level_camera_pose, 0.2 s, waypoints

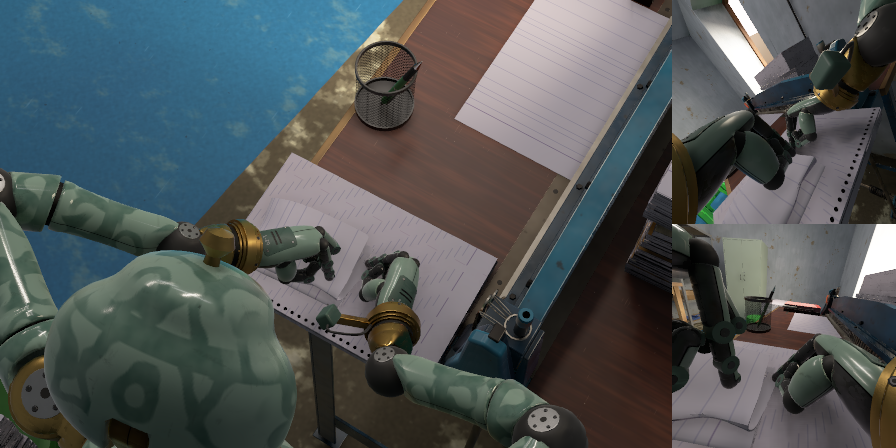R 32 1279 539, -41 73 54, 66 -17 73, 0, tips 18 37 67, 15 39 104, 5 36 62. L -24 1232 508, 41 91 -8, -82 33 -46, 0, tips 18 -37 68, 15 -41 105, 5 -37 63. Camera 1309, -1 91 42, 100 1 0
R508820385459573554566483573000t500500500i500500500m500500500 L494808377541591492418533454000t500500500i500500500m500500500

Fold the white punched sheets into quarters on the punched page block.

R508821385459574554566483573000i497511503 L494810377541591492418533454000
